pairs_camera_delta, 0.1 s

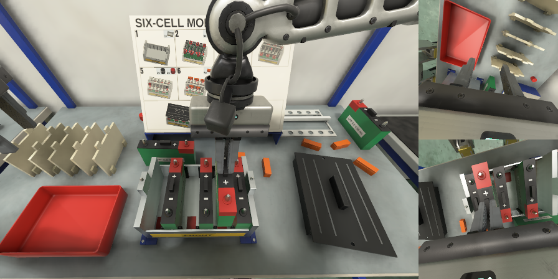R 29 46 300, 0 84 54, -100 1 -1, 8. L -342 -10 294, 0 66 75, -15 -74 65, 50. Base. Head 0 49. Camera 432, 0 -66 -75

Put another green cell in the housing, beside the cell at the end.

R: position x=+0 y=+10 z=+11 rotation rx=-0.1 ry=+0.0 rz=-0.1 grip=-8 | L: position x=+0 y=+0 z=+0 | base forward=+0 left=+0 turn_left=+0.0
